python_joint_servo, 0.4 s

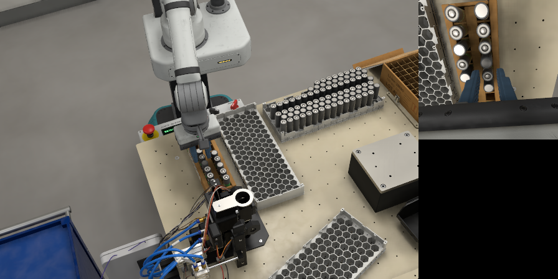R joints 5 34 97 0 49 -13, 617 -49 76, 0 0 -100, 14 -99 0, 26. Torso joints 430. Camera 1484 -107 1144, -65 6 -76, 21 97 -9
arm.servo_j([0.088, 0.590, 1.690, 0.001, 0.864, -0.229])
arm.gripper.move(0.026)
torso.move(0.430)

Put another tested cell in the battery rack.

arm.servo_j([0.087, 0.601, 1.696, 0.001, 0.846, -0.228])
